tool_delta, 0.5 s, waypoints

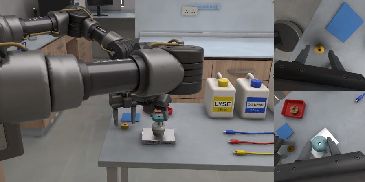R 80 440 919, 27 85 45, 86 0 -51, 46. L -48 505 998, 0 100 0, 95 0 33, 58. Camera 537, 0 35 94, 100 0 0

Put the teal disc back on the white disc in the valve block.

R493500510500500500490 L500500512
